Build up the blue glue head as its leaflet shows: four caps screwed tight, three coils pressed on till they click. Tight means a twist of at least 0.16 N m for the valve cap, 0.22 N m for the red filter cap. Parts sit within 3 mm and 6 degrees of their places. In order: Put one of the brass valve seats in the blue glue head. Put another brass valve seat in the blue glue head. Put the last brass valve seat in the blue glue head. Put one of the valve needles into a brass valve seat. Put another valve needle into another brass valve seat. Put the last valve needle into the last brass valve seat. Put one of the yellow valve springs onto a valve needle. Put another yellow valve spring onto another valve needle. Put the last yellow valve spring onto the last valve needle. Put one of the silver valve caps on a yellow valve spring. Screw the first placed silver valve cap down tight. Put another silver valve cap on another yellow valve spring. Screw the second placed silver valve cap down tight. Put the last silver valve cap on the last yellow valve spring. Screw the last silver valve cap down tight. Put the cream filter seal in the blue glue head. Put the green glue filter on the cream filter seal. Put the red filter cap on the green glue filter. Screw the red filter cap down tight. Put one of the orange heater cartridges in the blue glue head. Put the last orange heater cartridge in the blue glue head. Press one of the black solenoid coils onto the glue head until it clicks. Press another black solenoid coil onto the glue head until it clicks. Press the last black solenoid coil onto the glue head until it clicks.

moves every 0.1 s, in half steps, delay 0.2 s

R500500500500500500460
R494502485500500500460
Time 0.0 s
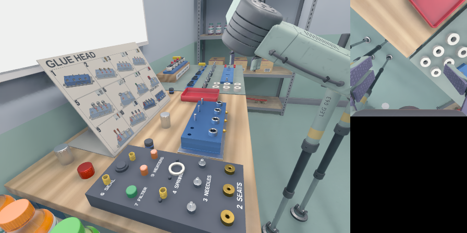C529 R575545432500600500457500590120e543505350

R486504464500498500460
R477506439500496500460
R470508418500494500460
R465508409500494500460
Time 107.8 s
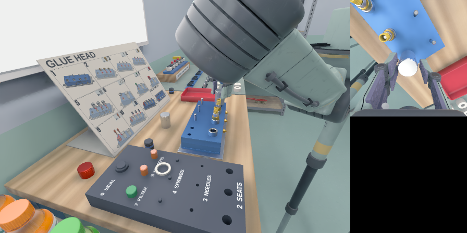C529 R539553384500600500429500571040e517502297

hold
hold
R498500502502504500500
R498500502502542500500
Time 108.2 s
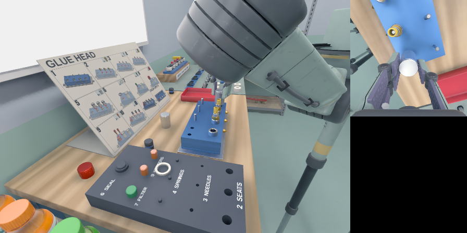C529 R539553384500600500425500566032e517502297

R500500502500588500500
R500500502500614500500
R500500500500618500500e469548520
R500500500500620500500e491514507
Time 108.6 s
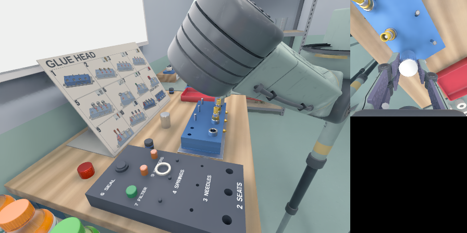C529 R539553384500600500460500592032e510512301

R500500500500618500500e498502500
R500500500500616500500e500500500
R500498502500616500500e498502502
R500498502500618500500e496506501
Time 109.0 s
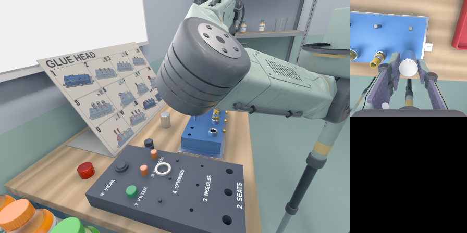C529 R539553384500600500547500588032e509514302

R500498500500618500500e498504502
R500498500500620500500e498504500
R500498500500616500500e502496498
R500498500500616498500e505492495
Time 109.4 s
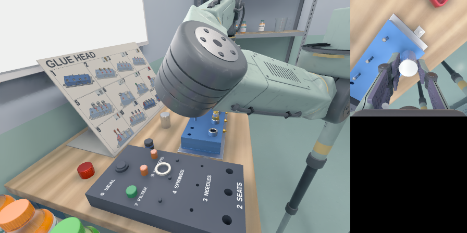C529 R539553384500600500598500518032e508515302

R500498500500618498500e503496494
R500498500500616500500e500500498
R500498500500618500500e500500500
R500500500500620500500e500500498
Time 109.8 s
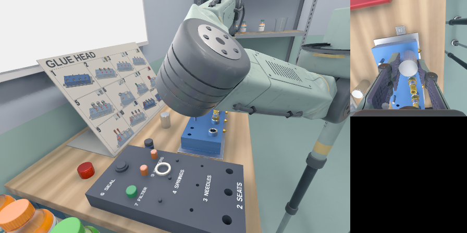C529 R539554384500600500576500435032e509515302

R500500500500618500500e498504502
R500500500500618500500e496508501
R500500500500618500500e498504502
R500500500500616500500e500502502
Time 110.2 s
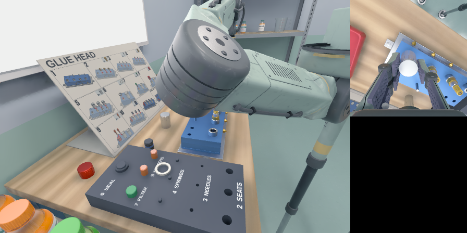C529 R539554384500600500496500400032e508516302

R500500500500618500500e500500500
R500500500500616500500e500500500
R500500500500618500500e495508505
R500500500500618500500e491518511
